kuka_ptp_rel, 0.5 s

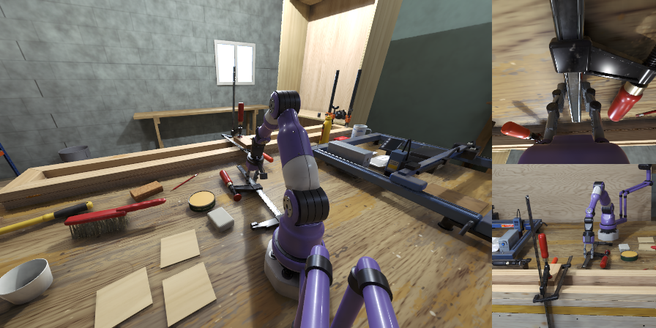R joints 61 34 100 -4 29 -9, 214 -347 29, 19 -22 -96, 75 66 0, 27. Camera 28 312 439, 27 -86 -43, -95 -30 0

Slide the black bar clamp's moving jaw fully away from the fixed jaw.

PTP_REL {A1 -1.03, A2 11.28, A3 -18.88, A4 -0.96, A5 7.78, A6 0.28}
GRIP(16.7)
